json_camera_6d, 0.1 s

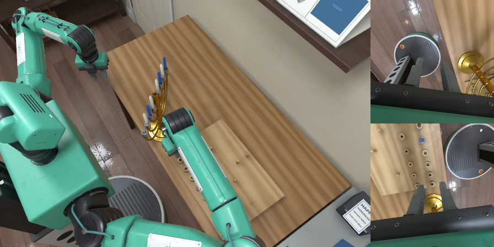R -14 98 936, 3 48 88, -85 48 -24, 28. L -346 -187 1097, 3 48 88, 100 -5 -1, 34. Base. Camera 1146, -3 -48 -88
{"right": {"position": [-0.014, 0.098, 0.936], "rotation": [0.532, 0.736, -0.419, -0.846, 0.478, -0.235], "gripper": 0.028}, "left": {"position": [-0.346, -0.187, 1.097], "rotation": [-0.035, -0.877, 0.479, 0.999, -0.046, -0.011], "gripper": 0.034}, "base": [0.000, 0.000, 0.000]}

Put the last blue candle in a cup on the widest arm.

{"right": {"position": [0.010, 0.135, 0.961], "rotation": [0.531, 0.734, -0.423, -0.847, 0.478, -0.233], "gripper": 0.028}, "left": {"position": [-0.346, -0.187, 1.097], "rotation": [-0.035, -0.877, 0.479, 0.999, -0.045, -0.010], "gripper": 0.034}, "base": [0.000, 0.000, 0.000]}
